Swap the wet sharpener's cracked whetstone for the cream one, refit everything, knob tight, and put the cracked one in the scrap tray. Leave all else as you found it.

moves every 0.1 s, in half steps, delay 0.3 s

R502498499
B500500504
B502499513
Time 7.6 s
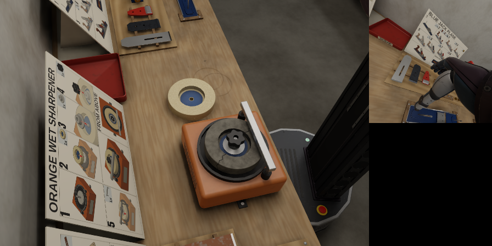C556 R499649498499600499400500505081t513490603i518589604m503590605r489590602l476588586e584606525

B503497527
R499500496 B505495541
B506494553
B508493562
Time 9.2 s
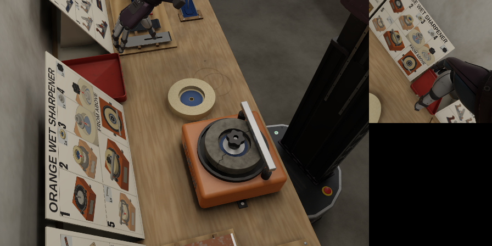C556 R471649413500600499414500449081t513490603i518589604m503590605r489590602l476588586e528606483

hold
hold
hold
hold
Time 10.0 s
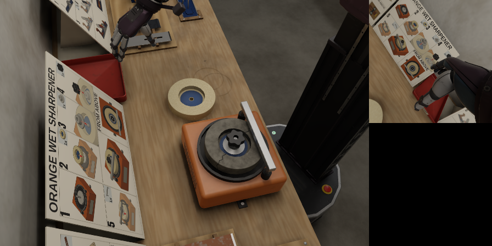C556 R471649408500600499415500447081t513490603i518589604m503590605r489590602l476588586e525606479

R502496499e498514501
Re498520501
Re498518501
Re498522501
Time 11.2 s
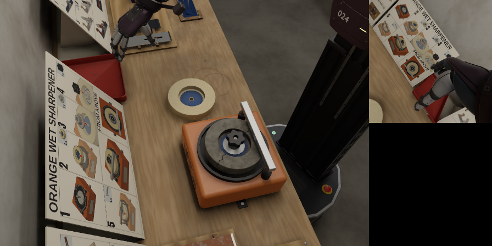C556 R471649408500600499415500447081t513490603i518589604m503590605r489590602l476588586e523616478

Re497524495
Re497524495
Re496526493
Re496528491
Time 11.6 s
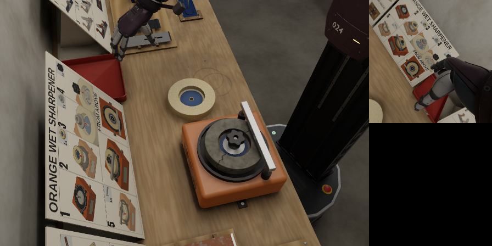C556 R471649408500600499415499447081t513490603i518589604m503590605r489590602l476588586e522622477

Re496520493
hold
R503500501e499504503
Re501502502
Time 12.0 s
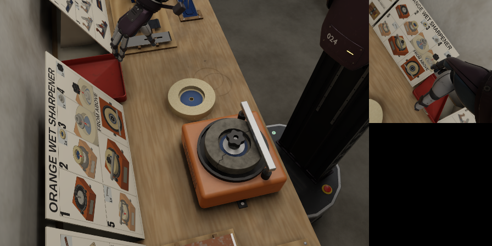C556 R471649408500600499416500447081t513490603i518589604m503590605r489590602l476588586e521628475

hold
hold
hold
hold
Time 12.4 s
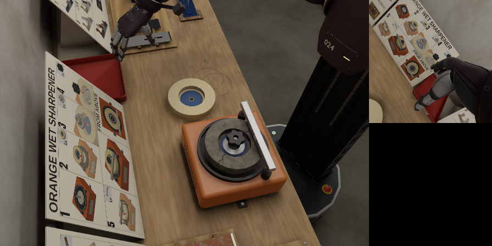C556 R471649408500600499415500447081t513490603i518589604m503590605r489590602l476588586e521629475

R530502483500502500500t500504501i500496501m500495500r500495500l500497502
R560502463500506500500t500511501i500488501m500488500r500488500l500491504
R584504445500508500500t500512501i500487501m500488500r500488500l500491504e500460493
R595504437500510500500t500512500i500489500m500488500r500489500l500492503e499444484
R602504433500510500500t500511500i500489500m500488500r500488500l501488502e499436469
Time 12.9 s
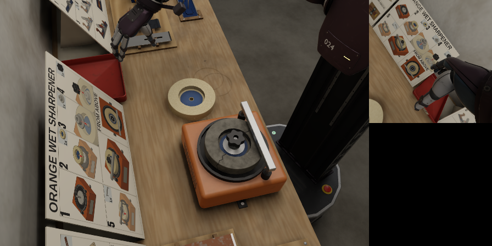C556 R472649407500600499415500447081t513491604i518588605m503588605r489588602l476587586e521629475

R602502433500510500500t500511500i500489500m500488500r500488500l501485502e500432457
R600502434500510500500t500512500i500489500m500489500r500489500l500493501e504428447
R598502438499510498500t500509499i500497499m500498499r500495500l500496500e509430437
R599504440499510498500t500502500i500496500m500496500r500496500l500497500e514430426
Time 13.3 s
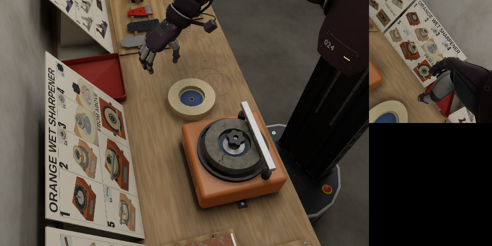C556 R493650393500600499411499454049t513508605i518569606m503570605r490570602l477571591e521615469

R601508438500510500500t500502500i500497500m500499500e520432415
R601506436500510500500t501514497i500490498m500495499e533426404
R603504435500510500500t500501500i500499500m500499500e547424397
R602502433500510500500e562422394
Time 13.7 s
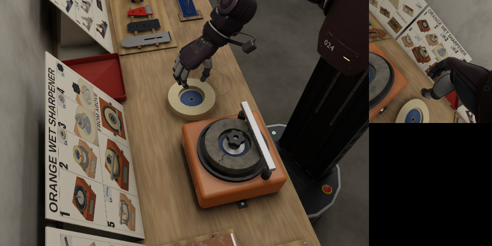C556 R513651381500600499408499460033t513517604i518562605m503563605r490562602l477564592e524601454

R599506432501510497500i500504501e576428393
R592520437499510498500i500502500e584442395
R582538446500508500500e584462402
R552550466500504500500e555490428
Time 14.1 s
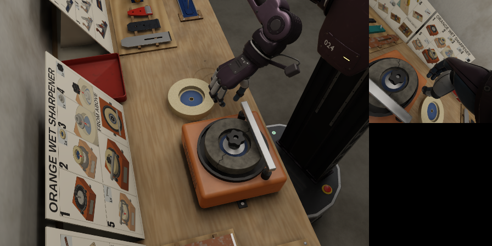C556 R531652369499600499406499466027t513520604i518559605m503561605r490561602l477563592e532589438

R522548486500502500500
R506532498
R504516502
R504506502
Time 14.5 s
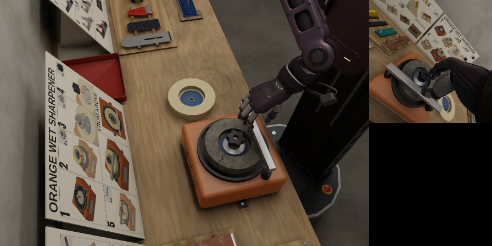C556 R547661358499600499404499472030t513518604i518561605m503561605r490561602l477563592e547582417

hold
hold
hold
hold
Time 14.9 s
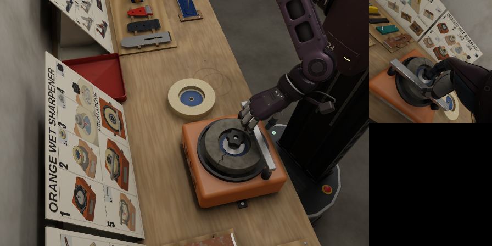C556 R547664358499600499404499472030t513518604i518561605m503561605r490561602l477563592e547583416

hold
R503498498
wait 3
R502514503
R502528503
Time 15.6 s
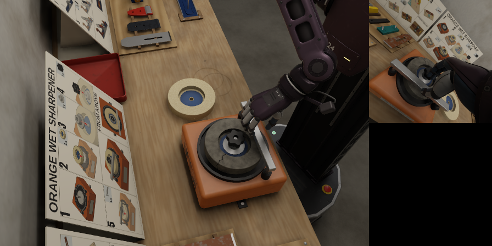C556 R548664358499600499404499472030t513518604i518561605m503561605r490561602l477563592e547583416

R502534503
R502530503500502500500
R502520503
R502510503
hold
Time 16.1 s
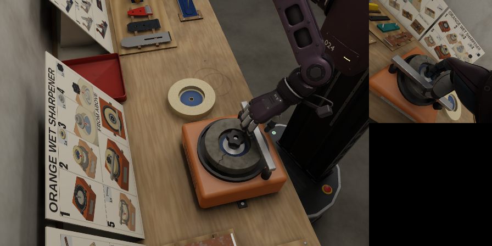C556 R548669359500600499404499472030t513518604i518561605m503561605r490561602l477563592e546586413

hold
hold
Rt501506500i500494500r500494500l500501500
Rt501512500i500493501m500495500r500492500
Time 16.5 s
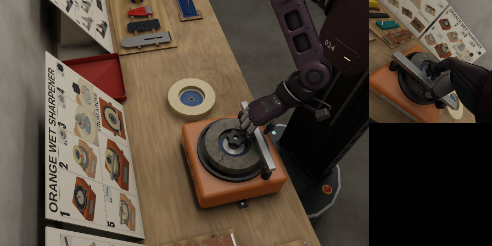C556 R548671359499600499404499473030t513518604i518561605m504560605r490561602l477563592e546586413

Ri500493500m500493501
Ri500493500
R502500499t500505500i500491499
Rt500508499i500491499m500498501
Rt500511497i500488497m500497500
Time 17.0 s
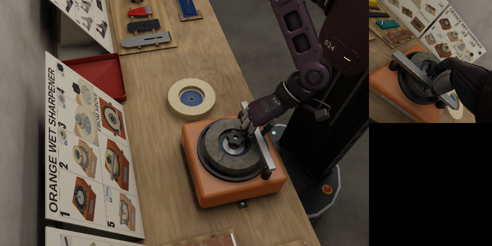C556 R548671359499600499404499473016t513526605i518555606m504556605r490554602l477564592e546586413

Rt501514496
Rm500496500
Rt500515495m500495500
hold
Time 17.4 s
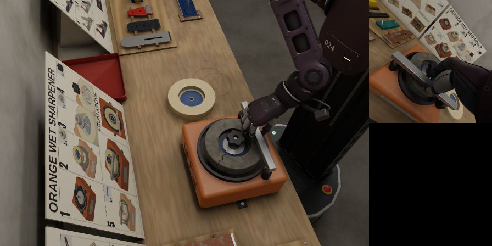C556 R548671359499600499404499473014t513526606i518552607m504553607r490553602l477564592e546586413

hold
R503486501
R504468499t498506499
R503448498t498509497
R499436496500498500500t498512496
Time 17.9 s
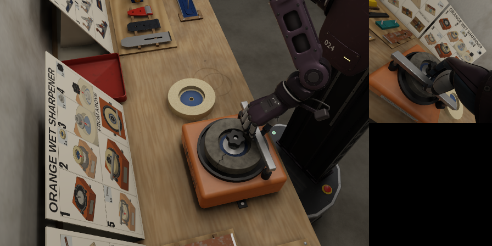C556 R548671359499600499404499473013t513526605i519552607m503552608r490553602l477564592e546586413

R486440483500486500500t499518493m500495499
R469452468500474500500t501521492m500494499
R454472456500464500500t502524491r500498499
R449488452500460500500
